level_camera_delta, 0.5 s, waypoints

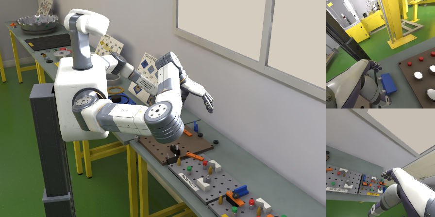R 114 672 1345, 0 100 0, 99 0 16, 96, tips 15 -12 123, 21 106 124, 4 106 125, -13 107 122, -28 104 102. L -133 1094 1980, -14 98 17, 81 2 59, 83, tips 15 2 124, 24 -96 126, 6 -96 125, -10 -40 66, -22 -39 59. Base. Camera 1126, 0 44 90, 100 1 0

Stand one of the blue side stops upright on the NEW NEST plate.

R500500500 L497526500500499499483t500490501i500507500m500508500r500500500l500500500 B500500500
